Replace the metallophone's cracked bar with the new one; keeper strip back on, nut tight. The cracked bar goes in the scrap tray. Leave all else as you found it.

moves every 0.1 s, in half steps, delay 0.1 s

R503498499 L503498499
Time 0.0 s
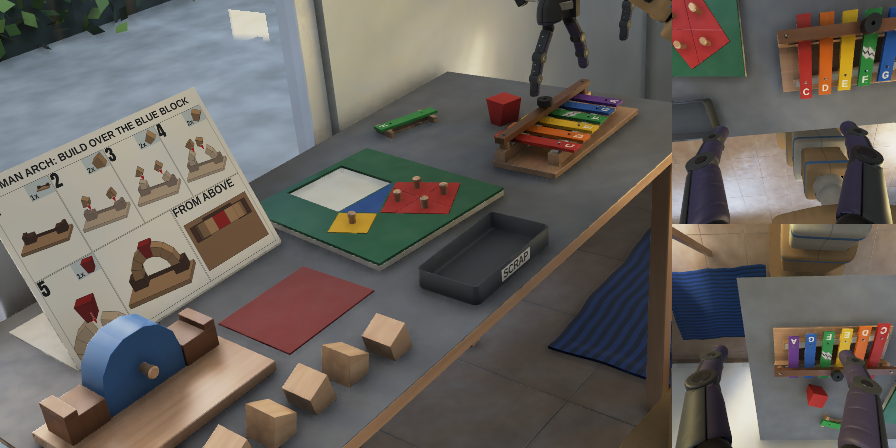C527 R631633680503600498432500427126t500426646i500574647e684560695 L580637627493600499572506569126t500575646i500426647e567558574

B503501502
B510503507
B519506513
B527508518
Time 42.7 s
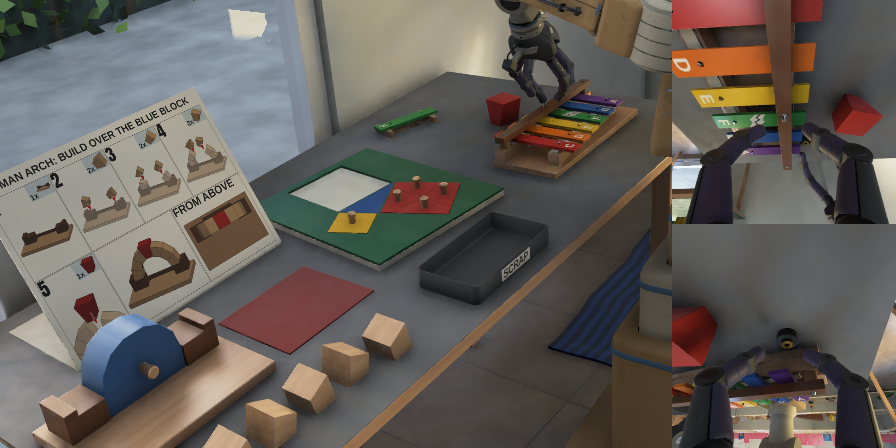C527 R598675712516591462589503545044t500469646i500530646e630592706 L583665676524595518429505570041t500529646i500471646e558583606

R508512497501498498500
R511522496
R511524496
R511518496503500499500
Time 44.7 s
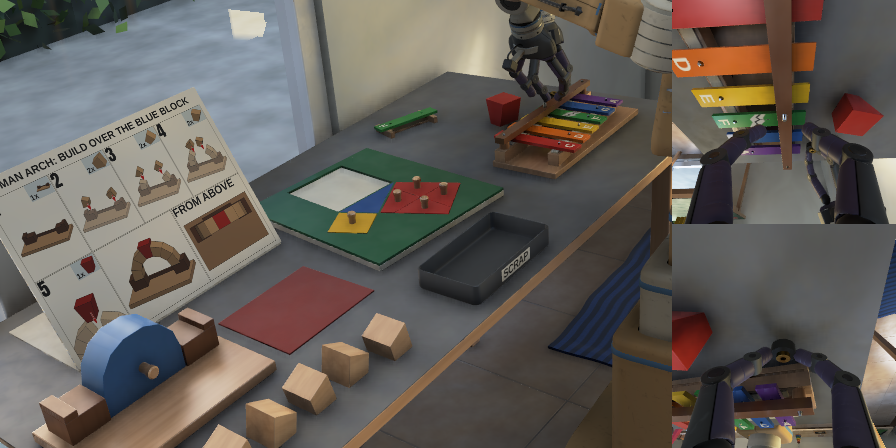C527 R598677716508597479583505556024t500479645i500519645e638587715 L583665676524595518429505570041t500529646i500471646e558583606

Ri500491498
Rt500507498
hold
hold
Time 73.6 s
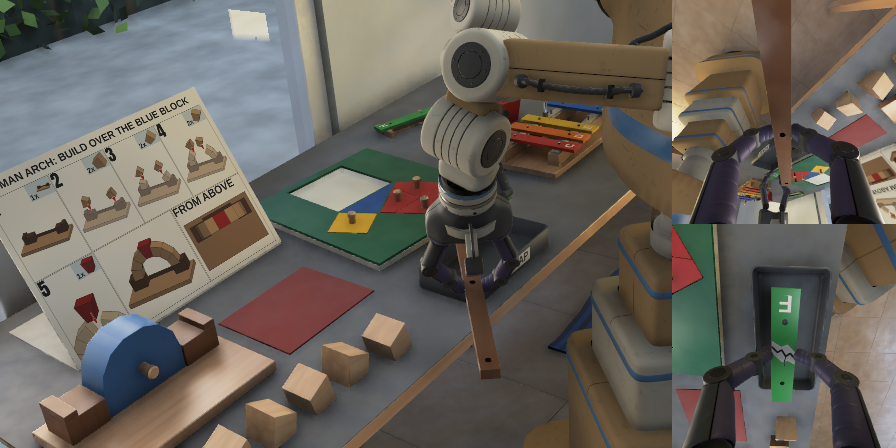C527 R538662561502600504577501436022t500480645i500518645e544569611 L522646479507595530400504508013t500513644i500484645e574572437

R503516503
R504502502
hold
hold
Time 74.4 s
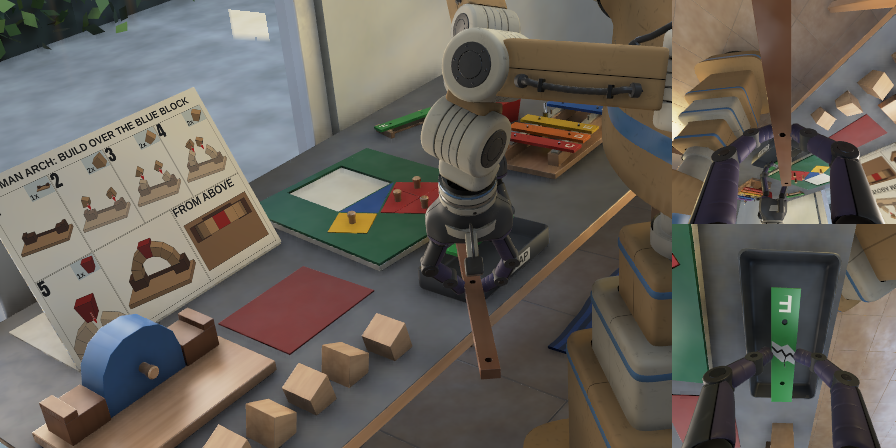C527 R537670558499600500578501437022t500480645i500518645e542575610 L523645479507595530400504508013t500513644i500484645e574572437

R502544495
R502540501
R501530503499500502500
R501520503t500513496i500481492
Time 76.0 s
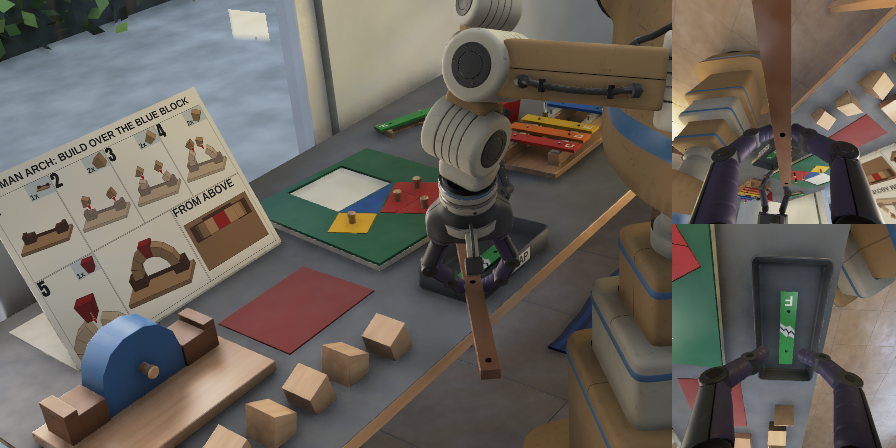C527 R537657561497600498577501437033t500475646i500524646e544568615 L523645479507595530400504508012t500513644i500484645e574572437

R491472599501506498500
R489490609501506498500
R490498611503506499500i500501500e504496594
R493498610503506499500t500499500i500501500e514494592
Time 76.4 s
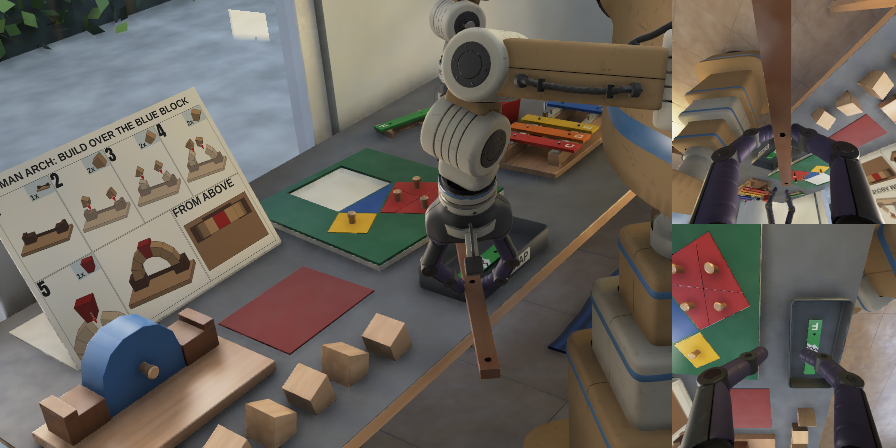C527 R534652583498600498575500434036t500473646i500526647e544563635 L522645479507595530400505508012t500513644i500484645e574572437

R492498608503506499500
R492500602501506498500t500499500i500501500
R490498601501506498500t500499500
R490496607503506499500t500499500i500502500
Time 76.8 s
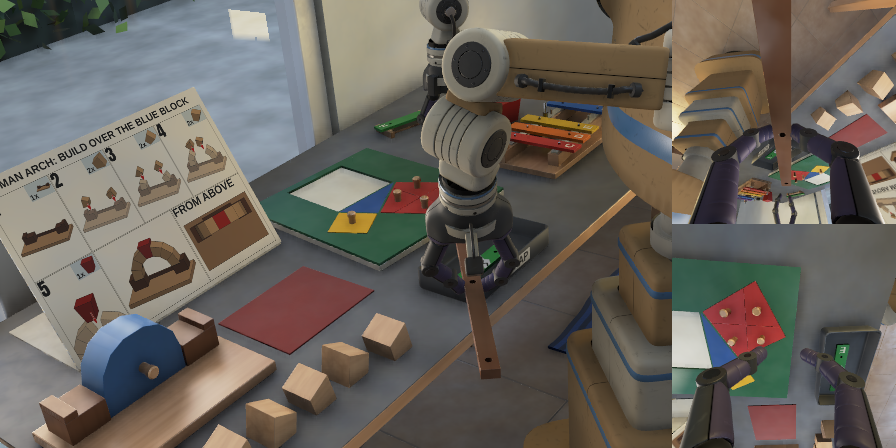C527 R532653606499600498572500430038t500472646i500527647e548563656 L523645479507595530400504508012t500513644i500484645e574572436

R490496607503506499500i500501500e538506572
R487498608503506499500t500499500i500501500
R486500605503506499500i500501500
R487502608503506499500t500499500
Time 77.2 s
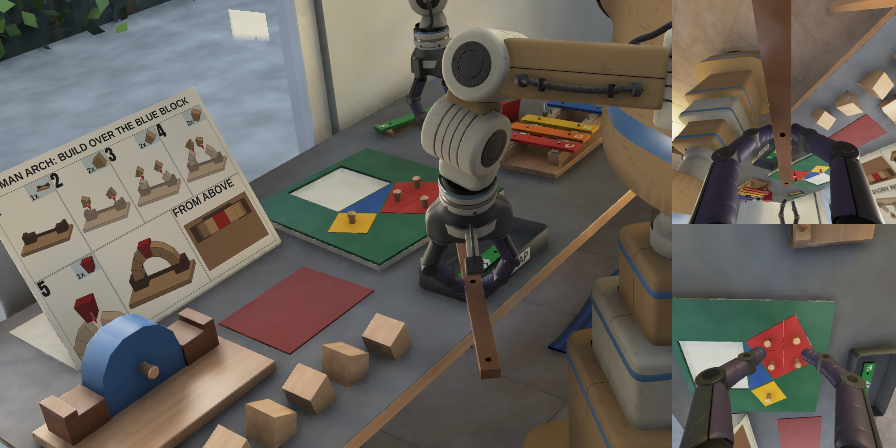C527 R528652629500600499568500427040t500471646i500528647e557565673 L523645479507595530400504508012t500513644i500484645e574572436

R490500603503506499500
R491498603503506499500t500499500i500501500e537514540
R492498606503506499500e537512536
R491498610502508501500t500499500i500502500e533512530
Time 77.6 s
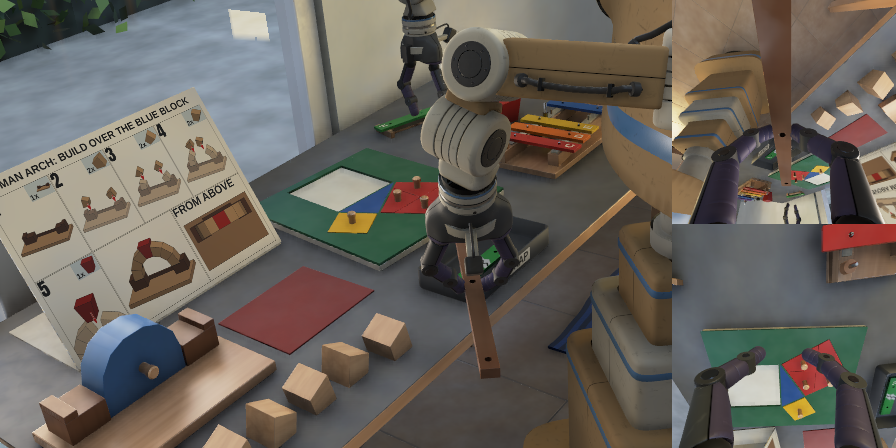C527 R526653655501600499565499424042t500470646i500529647e568570688 L523645479507595530400504508012t500513644i500484645e574572436

R489496604504508502500i500501500e523512521
R488496602504506500500t500499500i500501500
R488496602504506500500
R490496603504506500500t500499500i500501500
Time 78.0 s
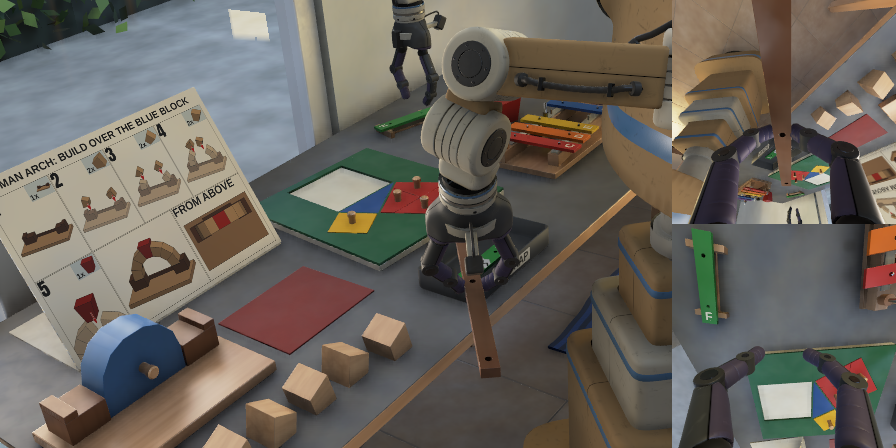C527 R523653675502600500561499421044t500469646i500530647e573573692 L523645479507595530400504508012t500513644i500484645e574572437

R491496605504506500500t500499500
R489498604504506502500t500499500i500502500
R488506602504506502500t500499500
R488520595504508500500
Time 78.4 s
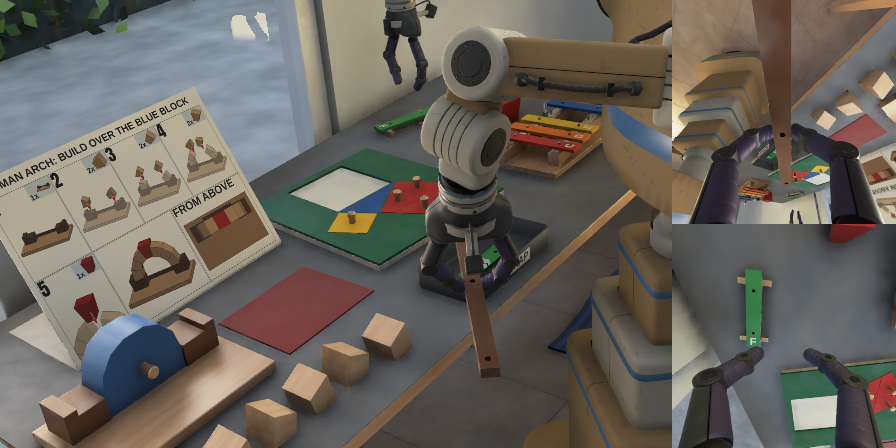C527 R520654700502600500557499418047t500468646i500531647e571575693 L523645479507595530400504508012t500513644i500484645e574572436

R490546572504508500500
R493568545504506500500e468554494
R497564523504506502500e478554499
R501546507
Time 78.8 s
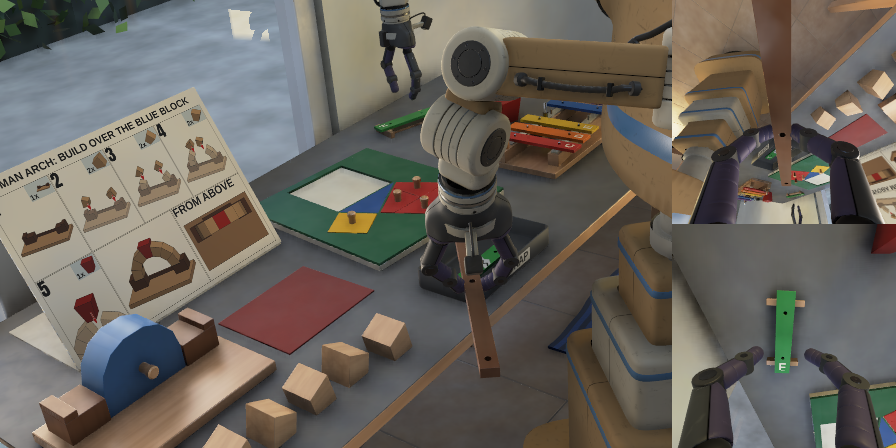C527 R519667712503600501553499415047t500468646i500532647e565585691 L522645479507595530400504508012t500513644i500484645e574572436

R501522498
hold
hold
hold
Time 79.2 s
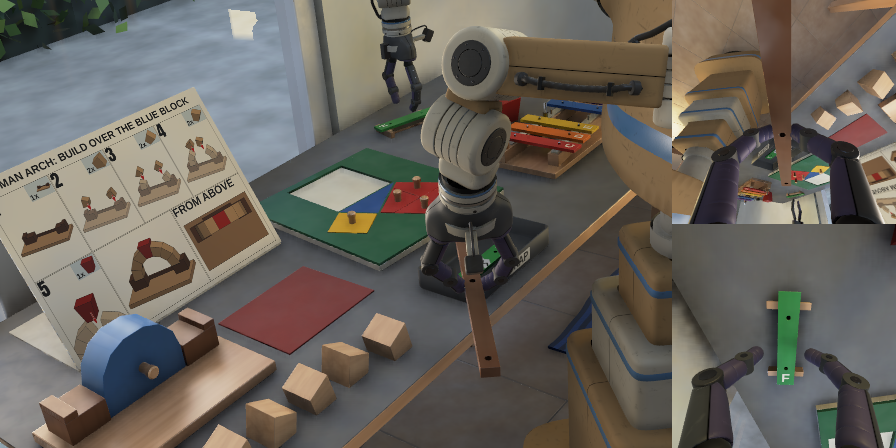C527 R519670712503600502553500415047t500468646i500532647e565587692 L523645479507595530400504508012t500513644i500484645e574572436

hold
hold
R503496497
R502496495
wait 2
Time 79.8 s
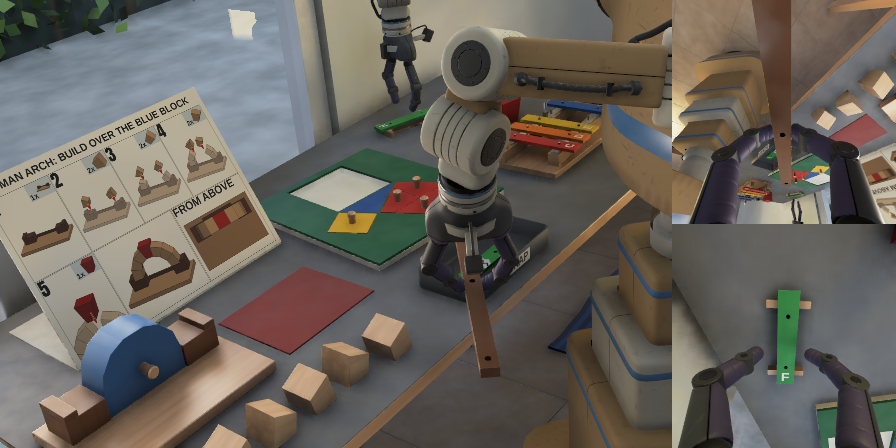C527 R518670712502600502553500415047t500468646i500532647e566586692 L523645479507595530400504508012t500513644i500484645e574572436

hold
R504516495501500498500
R504534491
R502540495e491532496
R503536499e491532500
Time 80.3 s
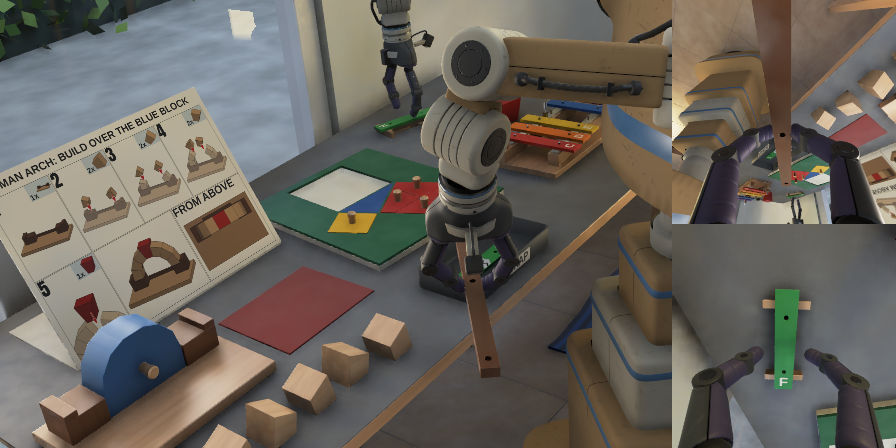C527 R519674711504600502553500415047t500468646i500532647e565588692 L523645479507595530400504508012t500513644i500484645e574572436

R503520499
R503504499
hold
hold
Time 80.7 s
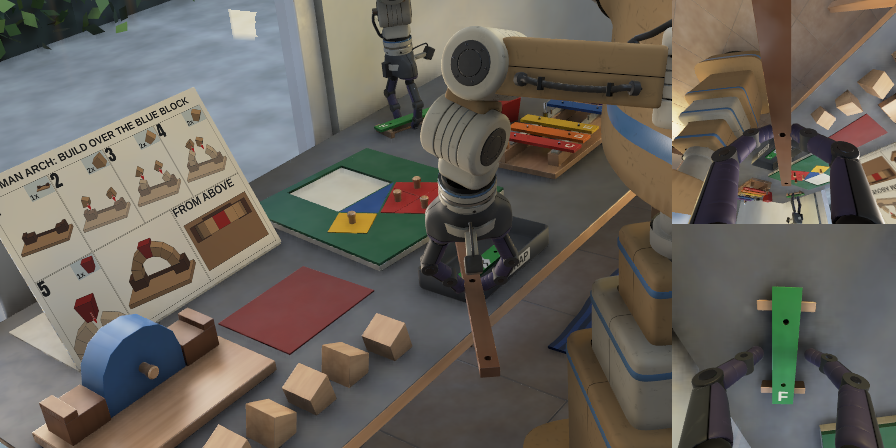C527 R519680711504600502553500415047t500468646i500532647e564592692 L523645479507595530400504508012t500513644i500484645e574572436

R501494498t500505500i500494500
Rt500511500i500489500
R502494496t500512500i500487500
Rt500503500i500498499
Rt500506498i500490497
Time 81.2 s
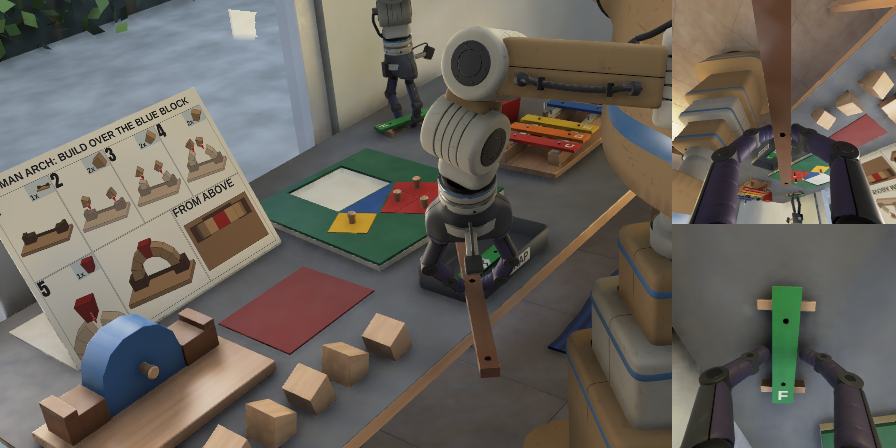C527 R518679711503600502553500415030t500477646i500524647e564592692 L523645479507595530400504508012t500513644i500484645e574572436

Rt500513496i500481493
Rt500520492i500471488
R503496499t500519492i500473488
R503486499
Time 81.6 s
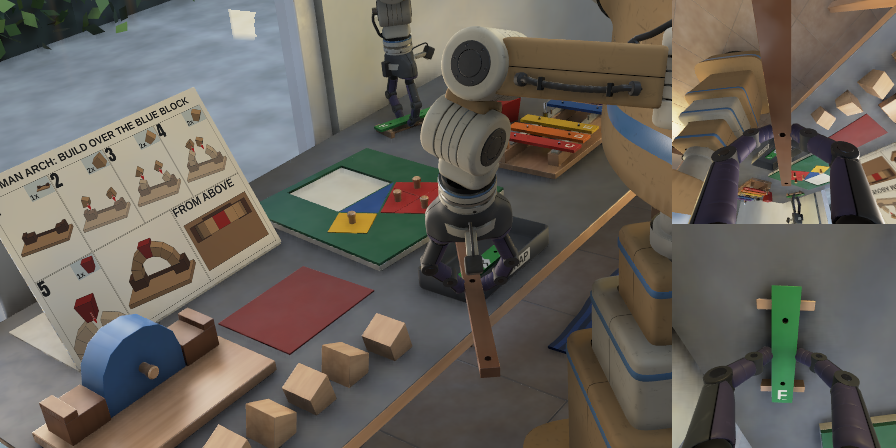C527 R518679711503600502553500415022t500480645i500519646e564592692 L523645479507595530400505508012t500513644i500484645e574572436

R503472497
R505458498t500518493
R504452500
R503466499
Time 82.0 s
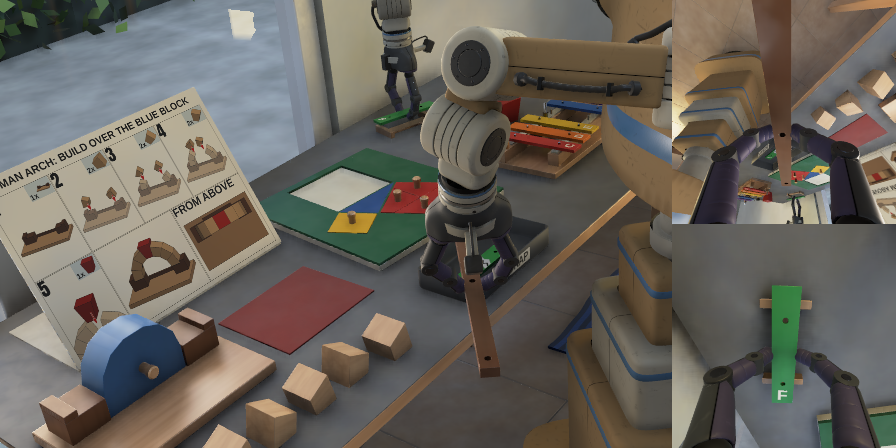C527 R519673711503600502553500415022t500480645i500519645e566589692 L523645479507595530400504508012t500513644i500484645e574572437

R503486497
hold
hold
R503474499
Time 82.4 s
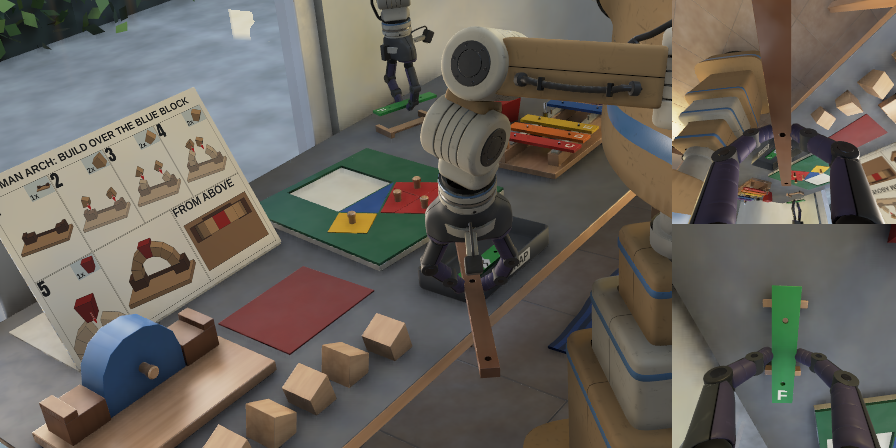C527 R519670711503600502553500415022t500480645i500519645e566588692 L522645479507595530400505508012t500513644i500484645e574572437

R502448495500498500500
R503426477500488500500
R505418459500478500500
R507436429500460500500
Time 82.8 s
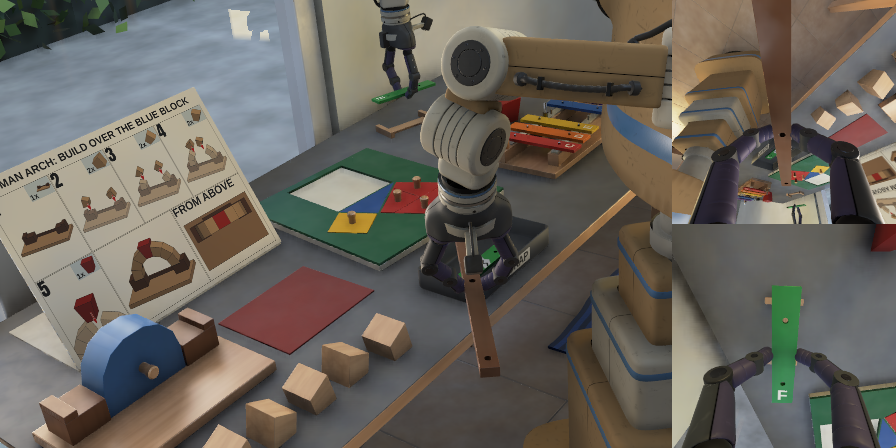C527 R519661709503600502556500417022t500480645i500519645e567584692 L522645479507595530400505508012t500513644i500484645e574572436

R510464404500446500500
R513484392500438500500
R513492392498438499500e501482494
R512498394499436497500
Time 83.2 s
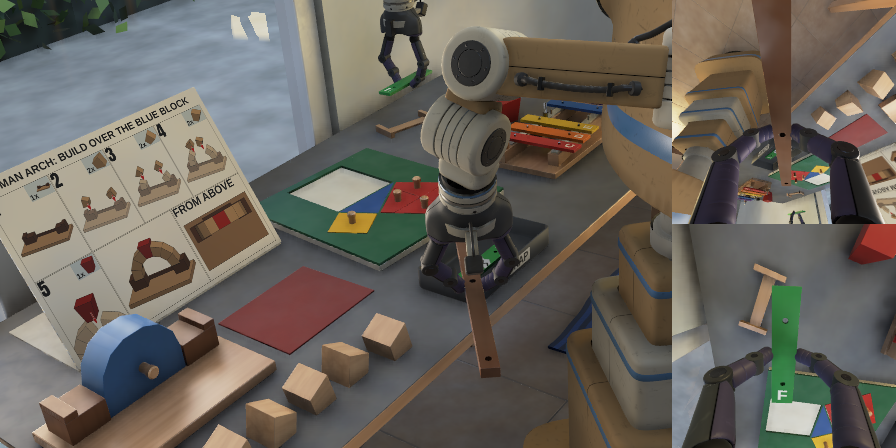C527 R521652691501600504582502443022t500480645i500519645e572577693 L523645479507595530400505508012t500513644i500484645e574572437

R510500393498436499500
R511502391496438498500
R514500390496436498500
R514500390496436498500e463480464
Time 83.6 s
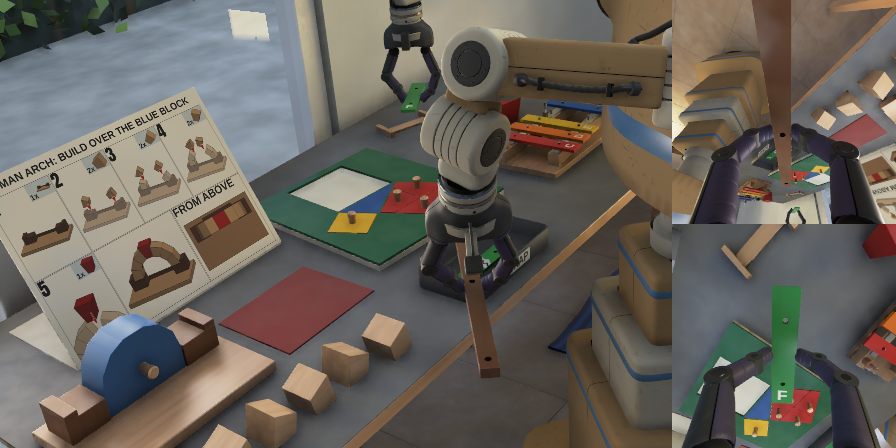C527 R524652666500600505600501493022t500480645i500519645e567572689 L523645479507595530400505508012t500513644i500484645e574572437

R513498387498436499500e459476455
R513498387498436499500e454480447
R514500390496436498500e453484442
R510502393496436498500e454484436
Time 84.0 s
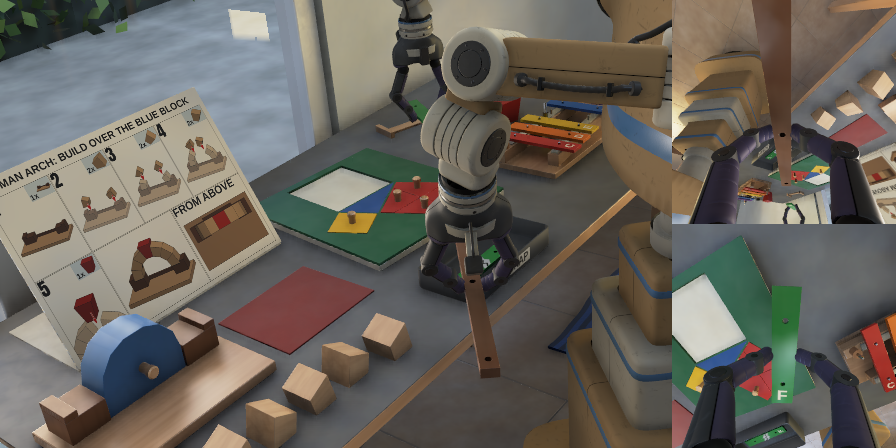C527 R526653643498600504592500540022t500480645i500519645e558567678 L523646479507595530400505508012t500513644i500484645e574572437

R506500393498436499500
R505498391498436499500
R505496391498436499500
R506496393497438501500
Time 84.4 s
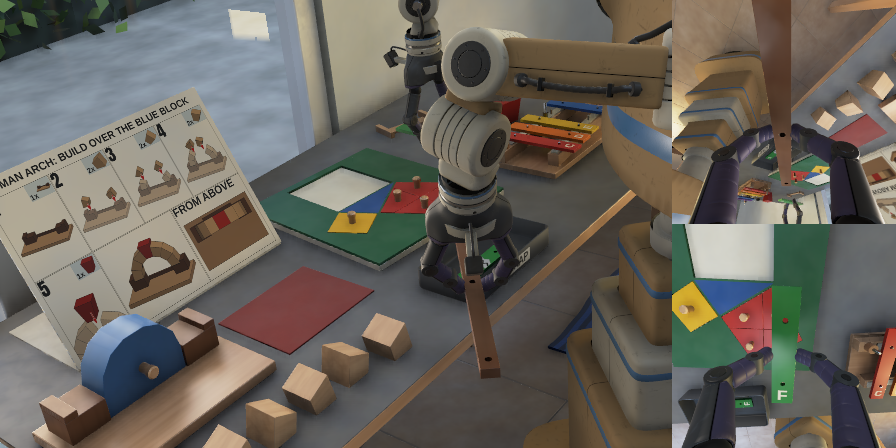C527 R527653621497600503562499578022t500480645i500519645e549564660 L522645479507595530400504508012t500513644i500484645e574572437

R506496393496438500500
R507498400498440499500e481492410
R508500407498442499500e487494411
R507498424497454501500
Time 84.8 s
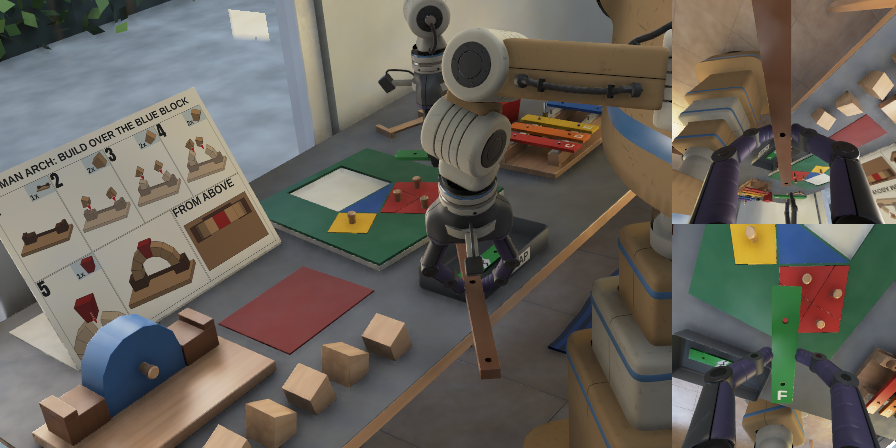C527 R527653598497600501520499598022t500480645i500519645e544562640 L523646479507595530400504508012t500513644i500484645e574572436

R507498450497470501500
R503498479497486501500
hold
hold
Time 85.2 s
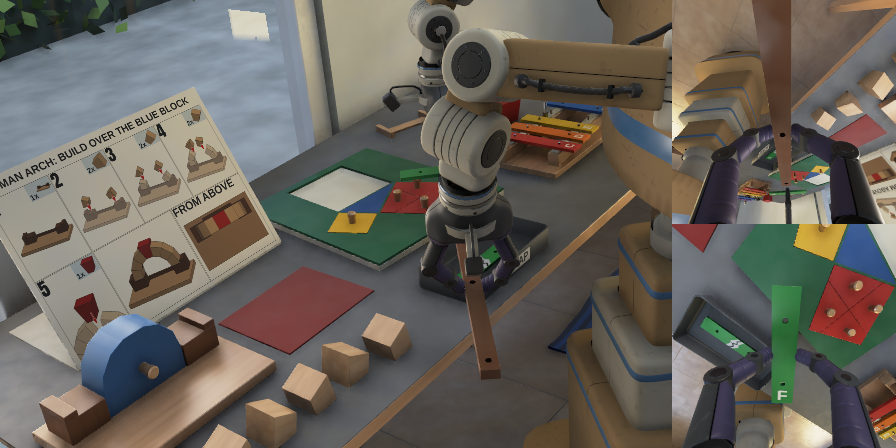C527 R527653589497600500500500600022t500480645i500519645e544562634 L523645479507595530400504508012t500513644i500484645e574572437

hold
R504496502
hold
Lt500469481i500549461 B499499496
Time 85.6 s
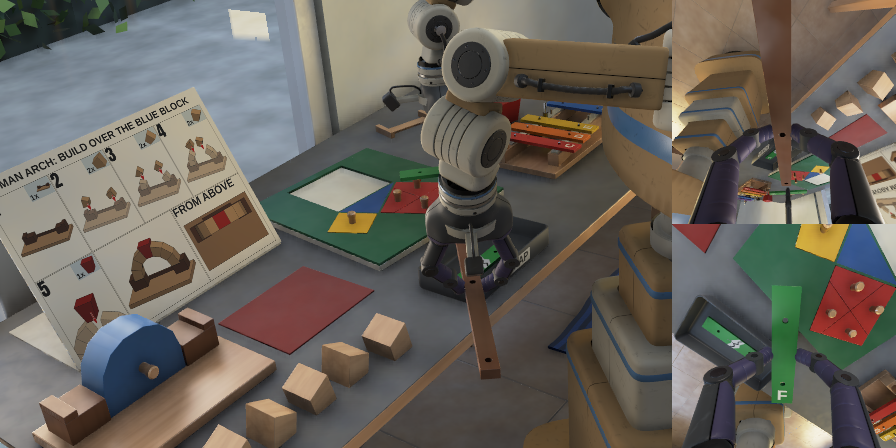C527 R527653589497600499500501600022t500480645i500519645e544562635 L523646479507595530400504508012t500513644i500484645e574572436

B495494484
B490487467
B486481452
R504498506 B482476441
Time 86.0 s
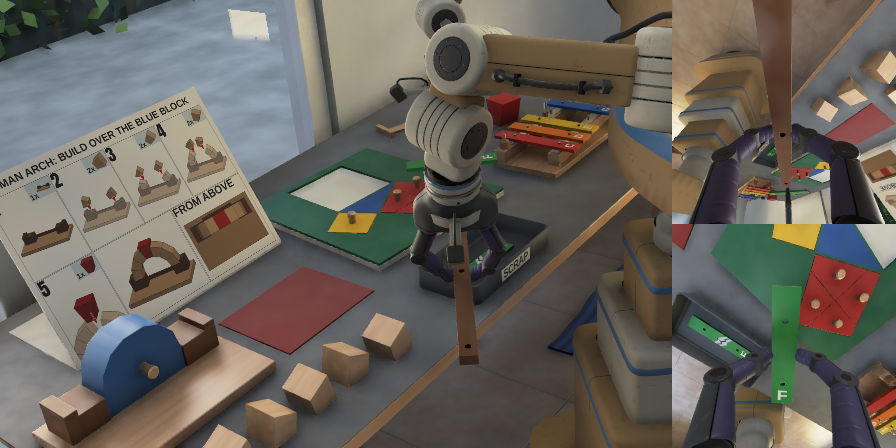C527 R534653602496600499510501600022t500480645i500519645e555562647 L519645493509595529402504517013t500513644i500484645e566572446

B480474435
B481475437
B482477441
B485480450
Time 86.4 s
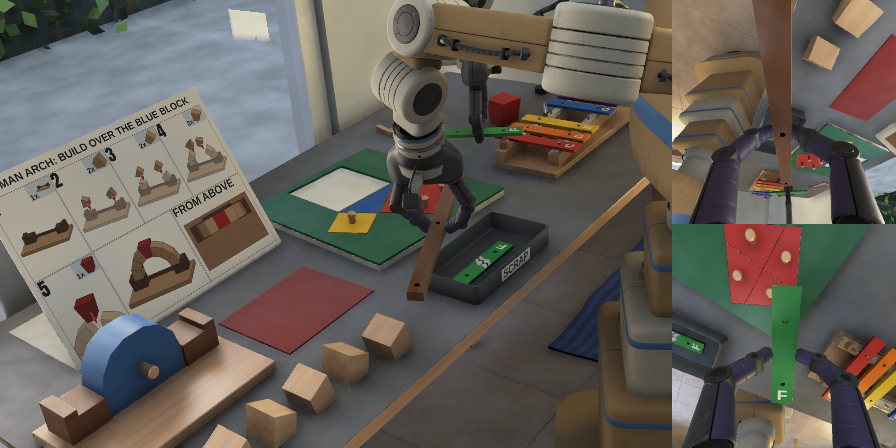C527 R549653625496600500526501596022t500480645i500519645e573562663 L516645520514595527406505533013t500513644i500484645e556572463

B489486465
B495493483
B498495489
R499498497503500499500 B497490479
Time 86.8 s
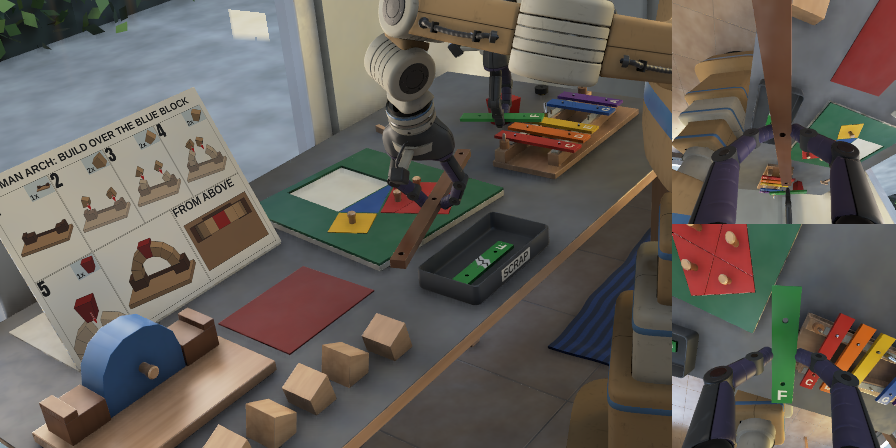C527 R558653637496600500535501594022t500480645i500519645e589562674 L516645535517595526409504542013t500513644i500484645e550572477

B494482463
R508496508 B492475450
B490471440
B489469435
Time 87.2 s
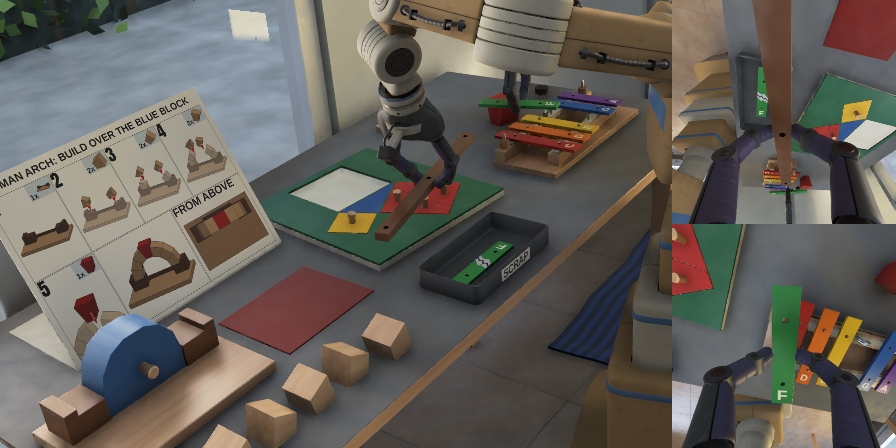C527 R574653657497600501549500587022t500480645i500519645e611562688 L518645562520595523417504555013t500513644i500484645e542572500

B490471439
B491474446
B493479456
B496486472
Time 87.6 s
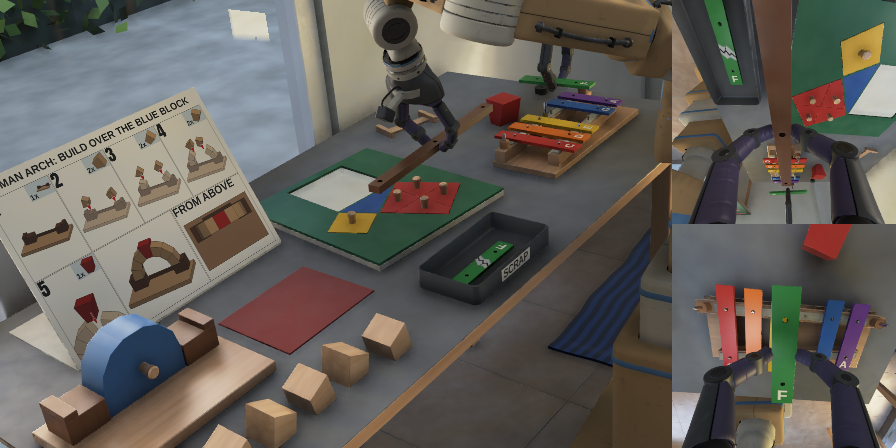C527 R593653673497600502561500579022t500480645i500519645e631562698 L523645588524595520426505567013t500513644i500484645e538572521

hold
hold
hold
hold
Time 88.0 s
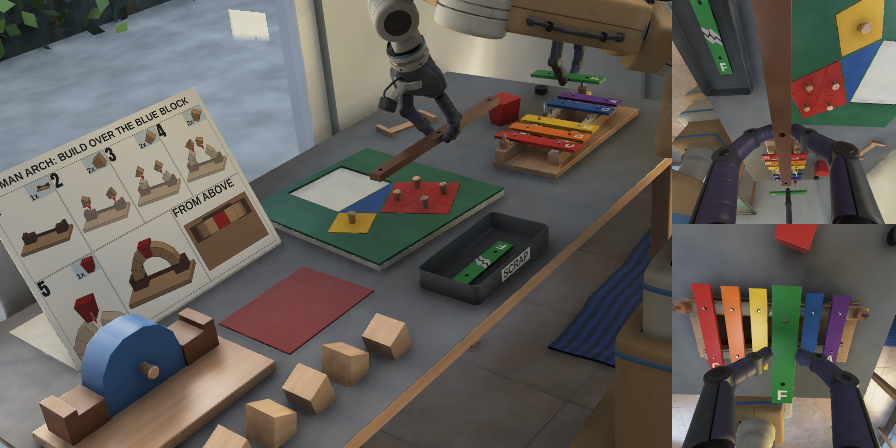C527 R597653676497600502564500577022t500480645i500519645e639562701 L524646594524595519428505569013t500513644i500484645e537572529

hold
hold
hold
R504516502
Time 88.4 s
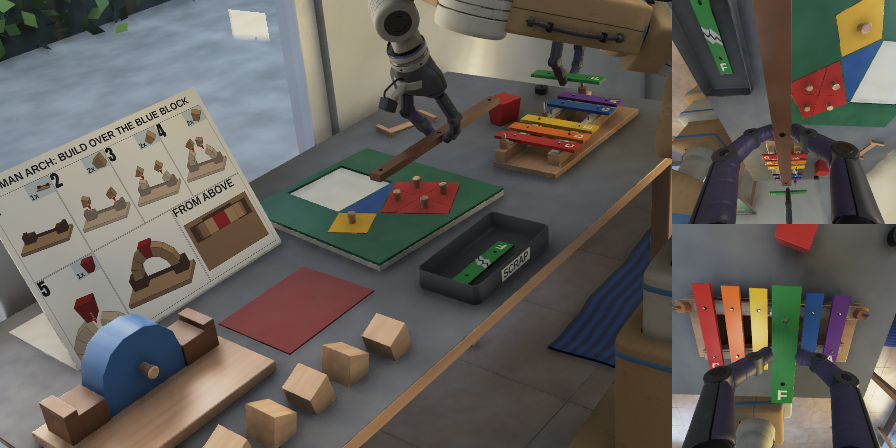C527 R597653676497600502564500577022t500480645i500519645e639562701 L524645594524595519428504569013t500513644i500484645e537572529

R505536502
R505544502
R505540504
R504524502
